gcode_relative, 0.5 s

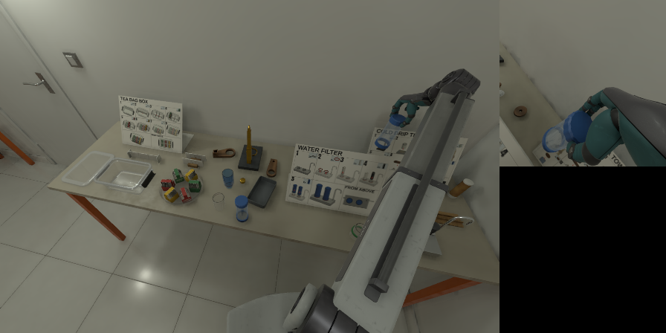R 716 -458 420, 1 0 -100, 100 0 1, 51, tips 16 13 122, 24 79 123, 6 79 123, -8 28 65, -17 31 57. Base. Head -2 48. Camera 33 167 914, 67 -2 -74, -4 -100 0

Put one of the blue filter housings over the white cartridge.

G91 G1 X-112.4 Y-12.2 Z11.2 A-0.1 B0.1 C-0.1 S36.5
